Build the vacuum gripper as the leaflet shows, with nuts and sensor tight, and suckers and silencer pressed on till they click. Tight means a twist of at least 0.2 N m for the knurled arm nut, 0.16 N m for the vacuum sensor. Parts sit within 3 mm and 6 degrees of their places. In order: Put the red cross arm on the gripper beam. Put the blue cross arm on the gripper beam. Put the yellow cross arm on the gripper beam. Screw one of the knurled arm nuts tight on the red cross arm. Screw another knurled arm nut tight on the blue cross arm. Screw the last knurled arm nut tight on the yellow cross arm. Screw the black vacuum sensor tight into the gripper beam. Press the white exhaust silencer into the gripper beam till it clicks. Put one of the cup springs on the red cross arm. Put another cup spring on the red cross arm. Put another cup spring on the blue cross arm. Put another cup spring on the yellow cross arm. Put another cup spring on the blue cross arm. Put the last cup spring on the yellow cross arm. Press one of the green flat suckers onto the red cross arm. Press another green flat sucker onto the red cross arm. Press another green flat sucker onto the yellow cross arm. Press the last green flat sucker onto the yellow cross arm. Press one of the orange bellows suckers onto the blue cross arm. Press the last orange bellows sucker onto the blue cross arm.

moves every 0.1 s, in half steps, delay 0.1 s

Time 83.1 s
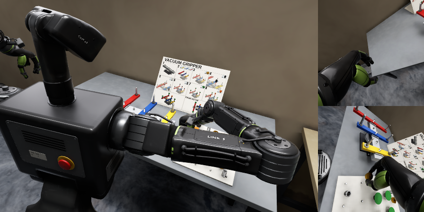C532 R535642423501600500436500577010t515529624i516564625m506544569r490540561l479540555e572587334 L359599465500600500475500403042t515481624i523424625m506424625r490460566l479461559e310585389

R421454559500468500500m500500497r500500497l500500498
R419460557499468501500e506570619
R418466558499466501500m500500497r500501498l500501498e496556626
R417474560501464501500
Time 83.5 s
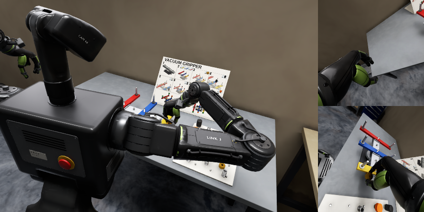C532 R518634436500600500420500559010t515529624i516564625m506544566r491540558l479540553e573602360 L359599465500600500475500403042t515481624i523424625m506424625r490460566l479461559e310585389

R415482561501464501500
R415484561500464500500m500501498r499501499l500501499
R414484560501464499500
R415484558503464500500
